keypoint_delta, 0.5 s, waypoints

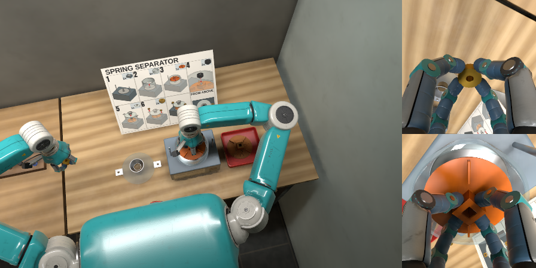R -44 1099 439, 0 100 0, -21 0 98, 20, tips 0 -17 121, 17 0 121, 0 17 121, -17 0 121. L -471 1046 359, 0 100 0, -99 0 17, 20, tips 0 16 122, 15 0 122, 0 -17 122, -18 0 122. Base. Camera 1246, -1 92 40, 100 1 0

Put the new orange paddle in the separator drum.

R500508500497501514503501485t500512494i482499491m499482490r520500489 L500500500515500498486500502t500484491i480500488m501523487r521500489 B500500500
